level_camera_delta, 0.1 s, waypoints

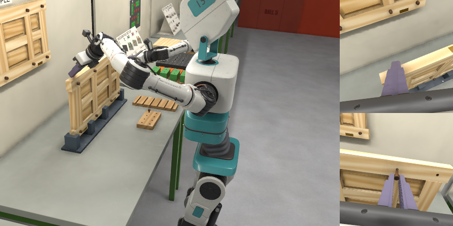R -247 619 1844, -94 26 24, 25 0 97, 13. L -401 572 1486, -63 70 35, 48 0 87, 0. Base. Camera 939, 3 45 89, 100 -6 0

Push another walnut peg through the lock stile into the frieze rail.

R490500505500500500487 L499506500500498500500 B501500500
